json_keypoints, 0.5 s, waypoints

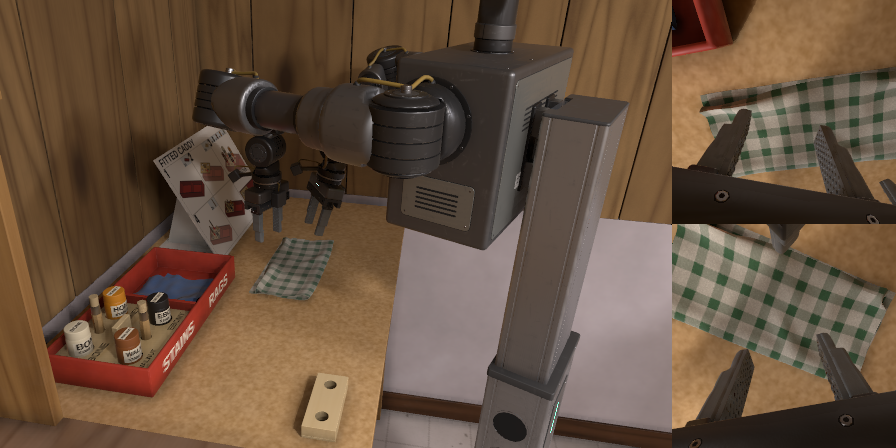R 465 -87 108, 18 19 -96, 84 -53 5, 57. L 531 12 107, 0 0 -100, 2 -100 0, 57. Base. Camera -251 913 683, 50 -76 -42, -83 -56 3
{"right": {"points": [443.2, -110.4, 223.7, 432.8, -66.5, 106.0, 498.0, -107.8, 110.2]}, "left": {"points": [531.5, 11.8, 227.4, 531.8, -27.1, 107.5, 530.3, 50.3, 107.4]}, "base": [0.0, 0.0, 0.000]}

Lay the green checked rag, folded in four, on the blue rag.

{"right": {"points": [387.0, -96.8, 228.4, 394.9, -40.1, 115.5, 444.8, -103.0, 115.9]}, "left": {"points": [542.3, -19.8, 234.1, 557.7, -54.7, 114.0, 526.8, 16.3, 114.3]}}
